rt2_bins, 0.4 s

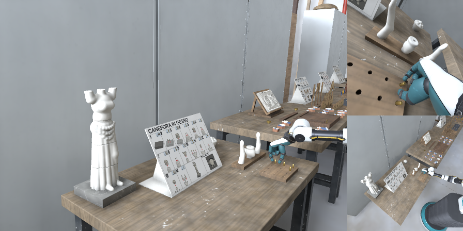R 460 -547 37, 0 0 -100, 86 -50 0, 13, tips 15 27 124, 15 66 125, 6 44 75, -10 41 66, -22 39 60. Base. Camera 522 931 585, 31 -92 -22, -95 -33 1

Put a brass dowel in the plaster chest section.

0 129 127 128 128 128 128 221 128 128 128 128 128 128 128 128 128 128 128 128 128 128 128 128 128 128
